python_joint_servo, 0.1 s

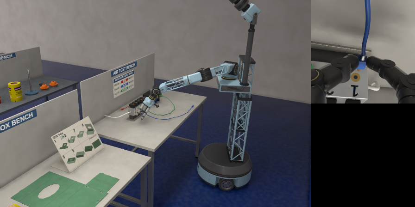R joints -60 84 -64 67 -114 -42 104, 901 419 102, 46 -9 -88, 20 98 0, 10, tips 0 -19 175, 30 90 178, 0 14 177, -30 90 178. Torso joints 679. Base. Camera 537 3015 1247, 9 -92 -37, -99 -10 2
arm.servo_j([-1.055, 1.464, -1.111, 1.163, -1.990, -0.725, 1.820])
arm.gripper.move(0.010)
arm.move_thumb(0.000, -0.019, 0.175)
arm.move_index(0.030, 0.090, 0.178)
arm.move_middle(0.000, 0.014, 0.177)
arm.move_ring(-0.030, 0.090, 0.178)
torso.move(0.679)
base.move(0.000, 0.000, 0.000)

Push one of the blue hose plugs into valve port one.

arm.servo_j([-1.043, 1.470, -1.113, 1.145, -1.991, -0.730, 1.823])
arm.gripper.move(0.000)
arm.move_thumb(0.000, -0.005, 0.170)
arm.move_index(0.030, 0.092, 0.177)
arm.move_middle(0.000, -0.006, 0.168)
arm.move_ring(-0.030, 0.092, 0.177)
